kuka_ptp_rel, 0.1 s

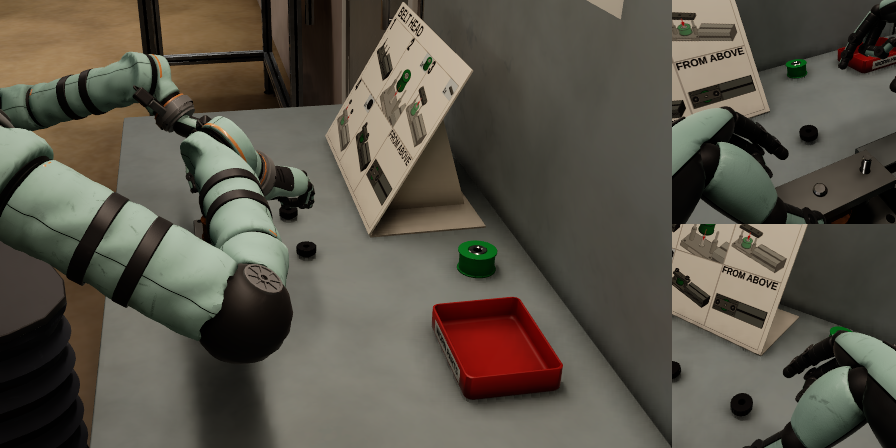R joints 44 50 -49 124 47 -82 129, 480 -94 119, 18 56 -81, 95 -32 0, 46, tips 12 -1 104, 13 80 105, 5 36 62. L joints 35 39 -31 107 84 -70 53, 463 65 97, -25 -53 -81, -91 42 0, 35, tips 13 -7 105, 13 -72 106, 5 -36 62. Torso joints 289. Base. Camera -78 -1032 664, 50 73 -47, 82 -57 0

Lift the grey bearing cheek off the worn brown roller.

R: GRIP(46.7)
L: PTP_REL {A1 -0.67, A2 -0.94, A3 -0.64, A4 -0.28, A5 -1.55, A6 0.74, A7 -0.29}
L: GRIP(34.8)
